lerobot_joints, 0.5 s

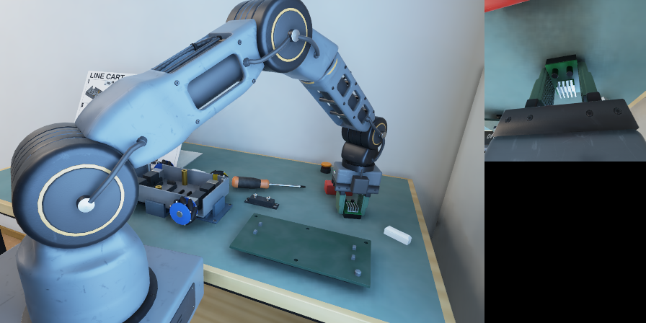R joints 39 52 75 0 52 -48, 495 -352 15, 0 0 -100, 16 -99 0, 38. Torso joints 511. Base. Camera -190 -256 362, 91 23 -35, 26 -97 3
{"j1.pos": 39.0, "j2.pos": 52.3, "j3.pos": 75.1, "j4.pos": -0.1, "j5.pos": 52.5, "j6.pos": -48.0, "grip.pos": 40, "t1.pos": 511.1, "forward.pos": 0.0, "left.pos": 0.0, "turn_left.pos": 0.0}

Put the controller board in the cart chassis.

{"j1.pos": 39.0, "j2.pos": 49.9, "j3.pos": 75.1, "j4.pos": -0.1, "j5.pos": 54.8, "j6.pos": -47.9, "grip.pos": 0, "t1.pos": 511.2, "forward.pos": 0.2, "left.pos": 0.0, "turn_left.pos": 0.0}
